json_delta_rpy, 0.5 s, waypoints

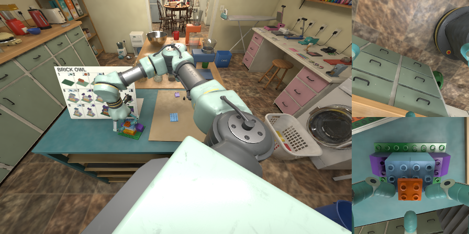R 492 -202 935, 0 1 -100, -98 18 1, 41, tips 0 -30 133, 24 15 132, -23 14 131. L 359 429 1095, 0 0 -100, 0 -100 0, 142, tips 0 82 147, 71 -41 147, -71 -41 147. Base. Head -54 50. Camera 71 -61 1437, 38 -52 -77, -81 -59 0

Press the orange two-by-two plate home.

{"right": {"position": {"x": 4.1, "y": -12.6, "z": -1.4}, "rotation": {"roll": -1.0, "pitch": -0.2, "yaw": -0.4}, "grip": 0.30, "thumb": {"thumb_x": 0.0, "thumb_y": -0.3, "thumb_z": -0.1}, "index": {"index_x": 1.0, "index_y": -1.0, "index_z": 0.0}, "middle": {"middle_x": -1.2, "middle_y": 0.4, "middle_z": 0.8}}, "left": {"position": {"x": 0.0, "y": -0.6, "z": 0.2}, "rotation": {"roll": 0.0, "pitch": -0.1, "yaw": 0.0}}}
